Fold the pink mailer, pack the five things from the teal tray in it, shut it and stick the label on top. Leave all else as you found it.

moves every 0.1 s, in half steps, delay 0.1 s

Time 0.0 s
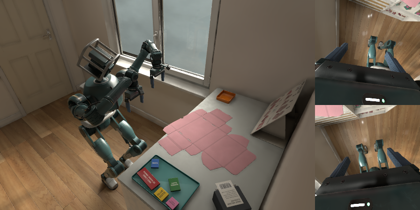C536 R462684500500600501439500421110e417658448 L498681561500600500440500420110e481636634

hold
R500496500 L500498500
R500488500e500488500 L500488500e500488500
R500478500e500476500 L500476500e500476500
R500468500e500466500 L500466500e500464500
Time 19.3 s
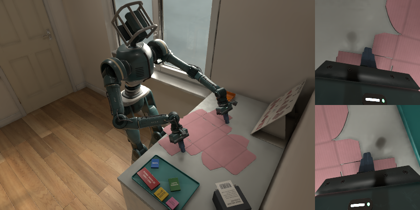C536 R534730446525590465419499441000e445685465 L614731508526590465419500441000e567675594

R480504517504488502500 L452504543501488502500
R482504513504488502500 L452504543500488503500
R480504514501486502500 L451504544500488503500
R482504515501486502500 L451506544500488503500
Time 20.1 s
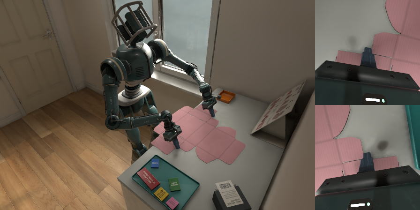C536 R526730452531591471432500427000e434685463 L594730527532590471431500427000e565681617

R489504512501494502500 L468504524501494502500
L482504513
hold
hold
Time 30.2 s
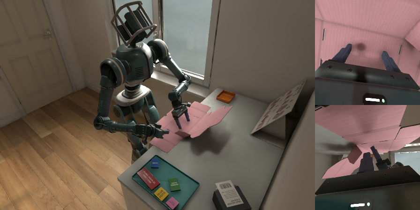C536 R511717475571554545438518576000e407701486 L542730506530592476435501424089e552692589

R451530582478494492500 L507534512531498540500
R456526584480494491500 L506532513519498526500
R457520586481494493500
R459514589479494494500 L506530513501498504500
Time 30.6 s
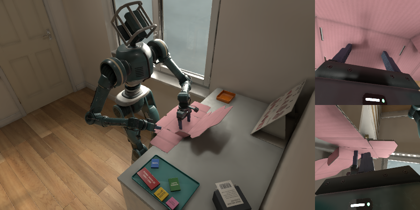C536 R499723492572557539436534570000e391700499 L543731506507600495436501423089e551689582

R465512589479494494500
R473522590481494493500
R484534584481494493500
R501550567482494494500
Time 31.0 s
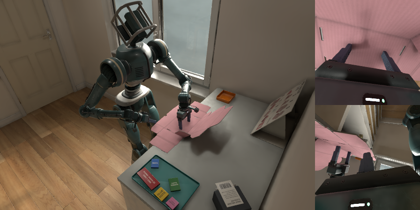C536 R491728514574559532436549559000e377695518 L543731506507600495436501423089e551689581

R517558543483496496500
R530546508490498498500
R540522479
R538494471 L505530512
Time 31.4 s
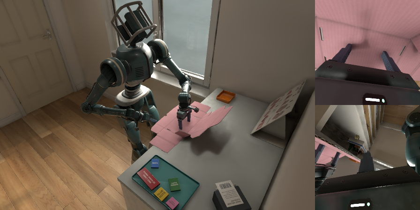C536 R494738521575560528436556552000e380698523 L543731506507600495436501423089e551689581

R531472474501500502500
R525446479505500506500
R525428479512500514500
R529428476513502518500
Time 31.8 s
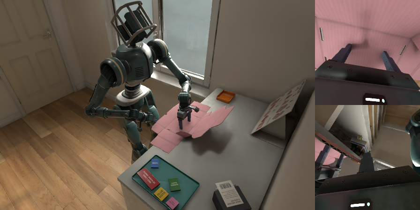C536 R499733517574561530434554553000e386702519 L543731506508600495437501423090e551689582

R535440471513502518500 L501530510501500504500
R540452467514500517500
R543464464513500515500
R545476463509500511500
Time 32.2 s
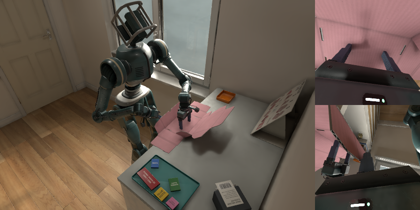C536 R506720512566566536429539558000e401708509 L543731506507600495437501423090e551689582

R543488464
R540498467
R537504469
R531508474
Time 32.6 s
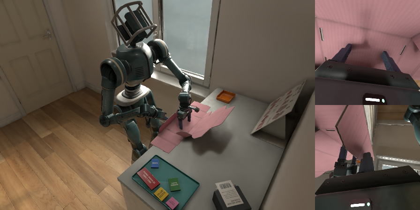C536 R514717505562568539426533559000e413710501 L543731506507600495437501423090e551689582

R525508479
R517506486
R505500493
R477492506502508506500
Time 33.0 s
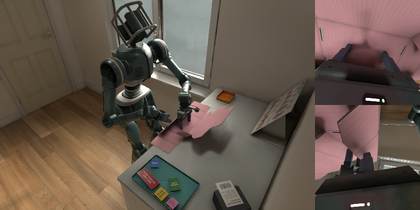C536 R518719501562568539426533559000e417710499 L543731506507600495437501423090e551689582

R450488515504516515500
R433498517508518522500
R428510511509520524500
R419526497511520525500
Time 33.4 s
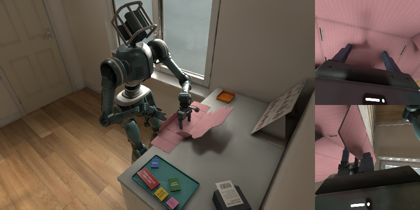C536 R509717504559572536429525566000e411710502 L543731506507600495437501423090e551689582

R414534481511518525500
R438520448508514519500
R471498422504510515500
R512484427505508512500
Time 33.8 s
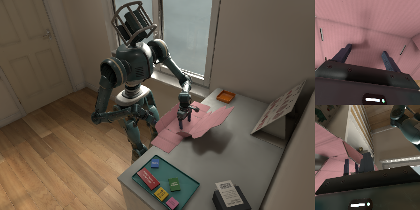C536 R492721497552579534437508577000e399705501 L543731506507600495437501423090e551689582

R541478450503508510500
R561478473503506510500
R568478488502506509500
R568482506502504506500
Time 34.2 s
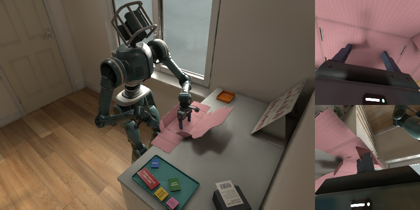C536 R499717488548581534440502580000e410706493 L543731506507600495437501423090e551689582

R564488520
R554494533
R543498539
R526500528
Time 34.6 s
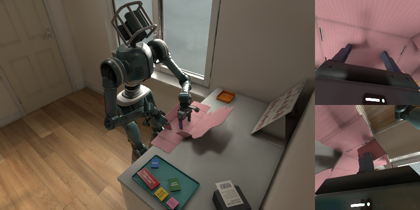C536 R512715492546582534441499581000e424707491 L543731506507600495437501423090e551689582

hold
hold
hold
hold
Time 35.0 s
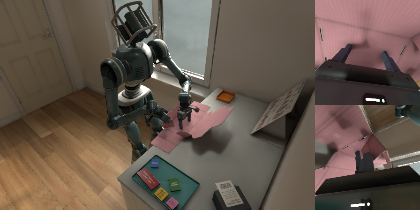C536 R515715496546582534441500581000e427708492 L543731506507600495437501423090e551689582

hold
R501500502500502500500
hold
hold
hold
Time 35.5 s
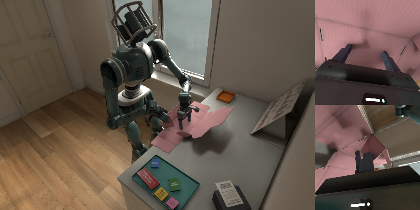C536 R515714496546582533442500581000e427708493 L543731506507600495437501423090e551689582

R485496482
R463492465 L499524508
R445500452502496499500 L499494508
R434508446505494496500 L498462510501506504500
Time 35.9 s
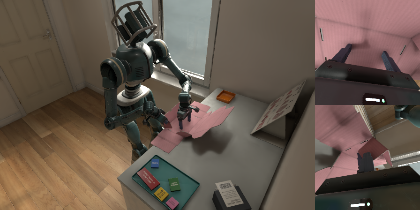C536 R509713491547582534442500581000e423707491 L543731507507600496437501423090e551689582

R427512444505494496500 L490438503497534505500
R427514444503494495500 L479436500497564505520
R433520441503494495500 L474444503497578505500e531464500
R439528436505494496500 L475446511497582505500e544448505
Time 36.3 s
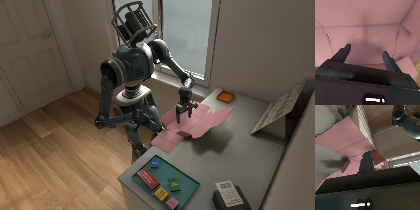C536 R494716479548579538438500578000e409704490 L540719508502600494416498446097e554685582

R449536433505494496500 L474452525497584505500e543452514
R458544431505494496500 L473462536497584505500e539456522
R465550430505494496500 L474478547498582507500e537464532
R473548437505494496500 L479492556498580507500e528476539
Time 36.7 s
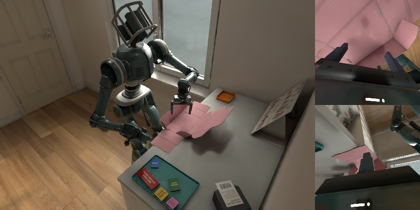C536 R484723464549576543435500576000e401701489 L535710513493600493400494505110e563675584

R482532460 L482502559498582507500
R494512487 L483508561497576505500
L486510561500550503500
L488514557500524500500
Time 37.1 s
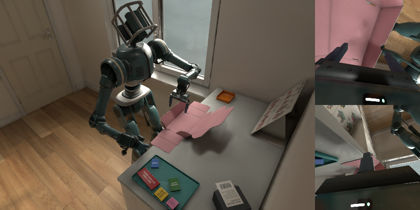C536 R481729457550574545433499574000e402699486 L531710528486599498420490559110e569672596

L496540532
R501506502 L505568506
R506536508 L517576489
R514564520 L521574482500500500500
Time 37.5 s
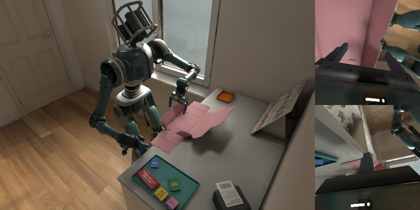C536 R481730458549574545433500574000e402700486 L531720532486599498422490562110e568675601

R527554535 L515564487
R534520544500500497500 L505552496
R528476537505500493500 L500530500
R518448519509500489500
